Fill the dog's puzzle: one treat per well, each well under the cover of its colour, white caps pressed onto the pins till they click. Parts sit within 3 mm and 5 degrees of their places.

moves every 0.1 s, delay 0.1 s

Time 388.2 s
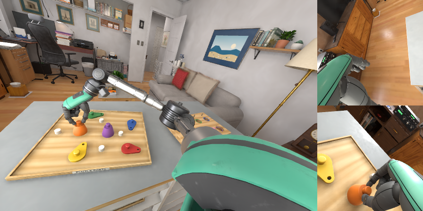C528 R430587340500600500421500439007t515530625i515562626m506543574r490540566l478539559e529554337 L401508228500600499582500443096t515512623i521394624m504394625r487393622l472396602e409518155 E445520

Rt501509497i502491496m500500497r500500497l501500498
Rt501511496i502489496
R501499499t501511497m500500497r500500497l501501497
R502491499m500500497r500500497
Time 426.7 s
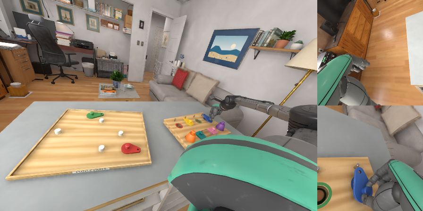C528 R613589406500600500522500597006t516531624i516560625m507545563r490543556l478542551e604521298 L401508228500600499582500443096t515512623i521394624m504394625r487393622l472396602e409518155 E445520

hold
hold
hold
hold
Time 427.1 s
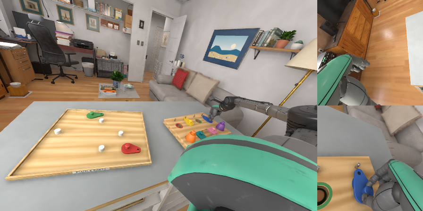C528 R613590406500600500523500597006t516532624i516560625m507545563r490543556l478542551e604522299 L401508228500600499582500443096t515512623i521394624m504394625r487393622l472396602e409518155 E445520

R501494499
R501486500
R500481502
R497481505
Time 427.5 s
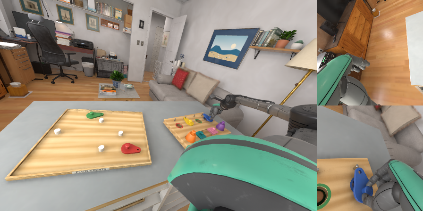C528 R613587406500600500523500597006t516532624i516560625m507545563r490543556l478542551e604521298 L401508228500600499582499443096t515512623i521394624m504394625r487393622l472396602e409518155 E445520

R495489510
R493497512
R495501509
hold
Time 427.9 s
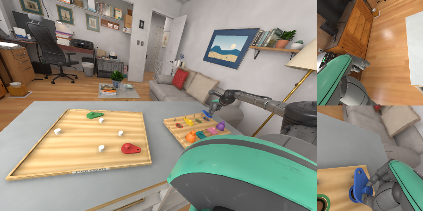C528 R610583410500600500523500597006t516532624i516560625m507545563r490543556l478542551e602521301 L401508228500600499582500443096t515512623i521394624m504394625r487393622l472396602e409518155 E445520

hold
hold
R502501498500501500500
R502503497500502500500
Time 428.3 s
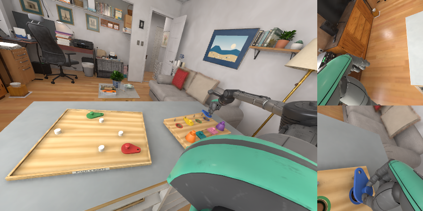C528 R610583410500600500523500597006t516532624i516560625m507545563r490543556l478542551e602521302 L401508228500600499582500443096t515512623i521394624m504394625r487393622l472396602e409518155 E445520

R502504497
R501505498
R501507499
R501508500
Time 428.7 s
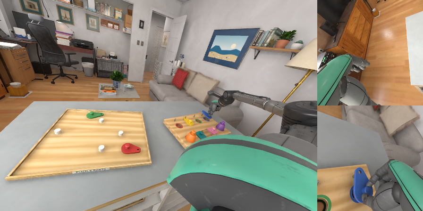C528 R610584410500600500524500597006t516532624i516560625m507545563r490543556l478542551e602520301 L401508228500600499582500443096t515512623i521394624m504394625r487393622l472396602e409518155 E445520

R501508500
R501508499
R501508499
R501507499
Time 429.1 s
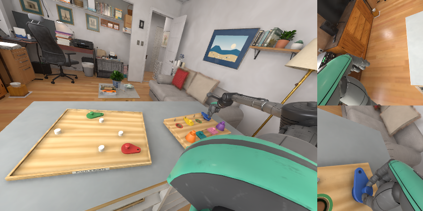C528 R610588410500600500524500597006t516532624i516560625m507545563r490543556l478542551e602521302 L401508228500600499582500443096t515512623i521394624m504394625r487393622l472396602e409518155 E445520

R500507500
R500507501t499509498
hold
hold
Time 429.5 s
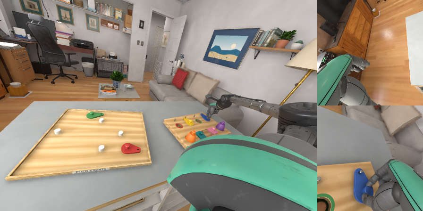C528 R610590410500600500524500597006t516532624i516560625m507545563r490543556l478542551e602522302 L401508228500600499582500443096t515512623i521394624m504394625r487393622l472396602e409518155 E445520

hold
Rt500504499i501495499
Rt501500500i500499500
Rt500499500i500501500
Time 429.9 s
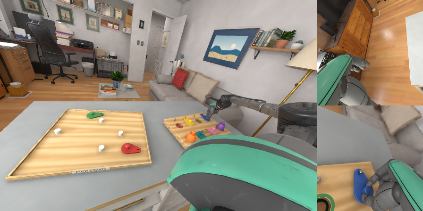C528 R610590410500600500524500597006t515532624i516561625m507545563r490543556l478542551e602522303 L401508228500600499582500443096t515512623i521394624m504394625r487393622l472396602e409518155 E445520

Rt500498500i500501500
Rt500498500i500502500
Rt500498500
hold
Ri500502499m500500502r500499502l500500502
Rm500499507r500498506l500499503
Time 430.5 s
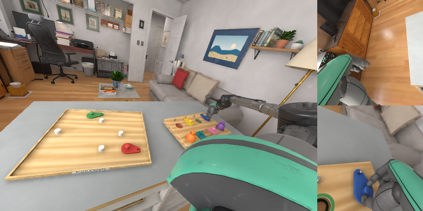C528 R610590410500600500524500597011t515529624i515564626m507545563r490543556l478542551e602522303 L401508228500600499582500443096t515512623i521394624m504394625r487393622l472396602e409518155 E445520

Rt500499500i500502500m500499505r500498504l501498506
R501496500m500499507r500498506
R501487500m499500505r500499505l500500503
R491483503m499500505l500500502
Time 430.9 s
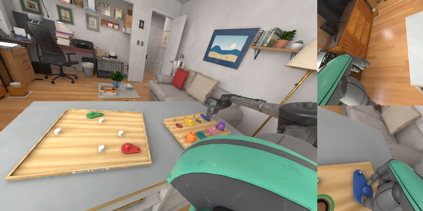C528 R610589410500600500524500597012t515528624i516566625m507543570r490540562l479540557e602522302 L401508228500600499582500443096t515512623i521394624m504394625r487393622l472396602e409518155 E445520

R473485509l500500502
R456491513500501501500r500500501l501499502
R448495514r500500501
R444497511500501500500
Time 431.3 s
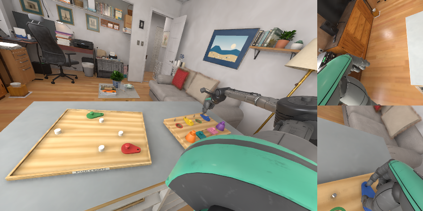C528 R597584414500600500525500597012t515528624i516567626m506543574r490540565l479539559e599519305 L401508228500600499582500443096t515512623i521394624m504394625r487393622l472396602e409518155 E445520

R443497508500501500500
R442498505500501500500
R442498503500501500500
R442499501500502501500
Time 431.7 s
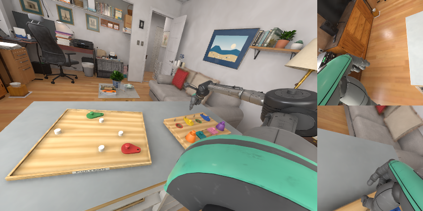C528 R573582417500600500527500596012t515528624i516567626m506543574r490540566l479539560e594518311 L401508228500600499582500443096t515512623i521394624m504394625r487393622l472396602e409518155 E445520

R442499499m500500501
R442499497500501500500
R442500495500501500500
R443500494
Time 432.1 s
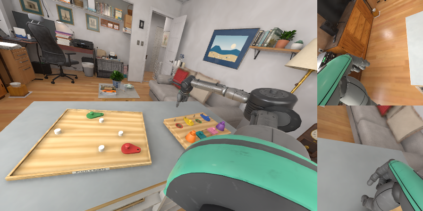C528 R548582417500600500529500596012t515528624i516567626m506543574r490540566l479539560e589521318 L401508228500600499582500443096t515512623i521394624m504394625r487393622l472396602e409518155 E445520

R443500492500501500500
R443501490500502500500
R444502489
R444502488500501501500
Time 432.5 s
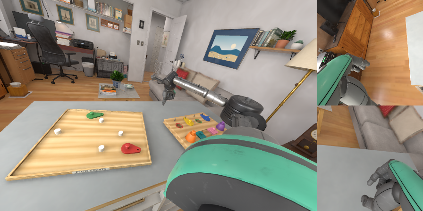C528 R523582414500600500531500595012t515528624i516566626m506543574r490540566l479539560e581533327 L401508228500600499582500443096t515512623i521394624m504394625r487393622l472396602e409518155 E445520

R444502487500501500500
R443501485500501500500
R443501484500501500500e444529513
R444502483500501500500e444520510
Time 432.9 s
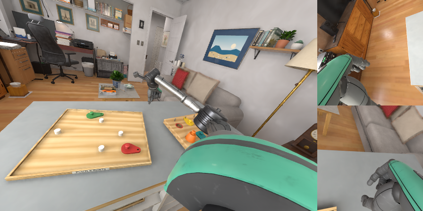C528 R499582409500600500533500594012t515528624i516566626m506543574r490540566l479539560e564551335 L401508228500600499582500443096t515512623i521394624m504394625r487393622l472396602e409518155 E445520

R445502481500501500500
R445502480500501500500
R445502479500501500500
R446503477
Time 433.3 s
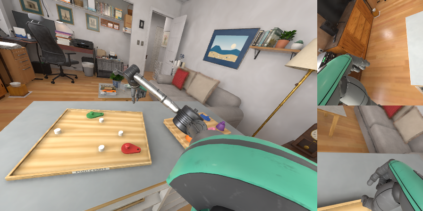C528 R476582401500600500534500594012t515528624i516566626m506543574r490540566l479539560e544557337 L401508228500600499582500443096t515512623i521394624m504394625r487393622l472396602e409518155 E445520

R448504475500501500500
R449504474500502500500
R449504472
R450504469501501501500e451495485
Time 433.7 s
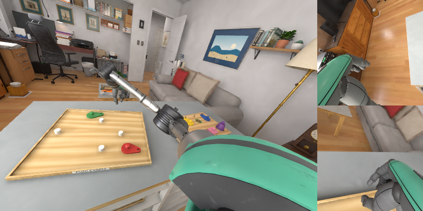C528 R453583391500600499537500593012t515528624i516566626m506543574r490540566l479539560e524559335 L401508228500600499582500443096t515512623i521394624m504394625r487393622l472396602e409518155 E445520

R452506467501501501500e453493483
R457507468500501500500
R464508469500501500500
R473508475
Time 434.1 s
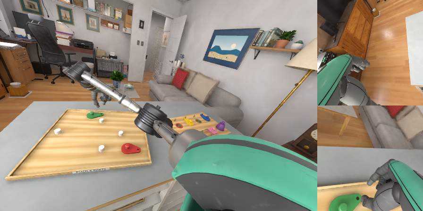C528 R433586378500600500538500593012t515528624i516566626m506543574r490540566l479539560e507558329 L401508228500600499582500443096t515512623i521394624m504394625r487393622l472396602e409518155 E445520

R484509483
R493507490
R499504495
hold
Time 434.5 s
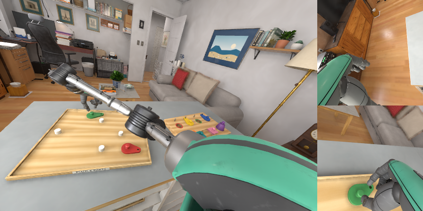C528 R427589372500600500538500592012t515528624i516566626m506543574r490540566l479539560e500558324 L401508228500600499582499443096t515512623i521394624m504394625r487393622l472396602e410518155 E445520

hold
hold
R502510499
R502519500
R502520500
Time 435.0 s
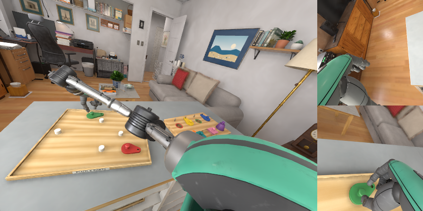C528 R427592372500600500538500592012t515528624i516566626m506543574r490540566l479539560e500559324 L401508228500600499582500443096t515512623i521394624m504394625r487393622l472396602e409518155 E445520

R501514499
R502508498
hold
hold
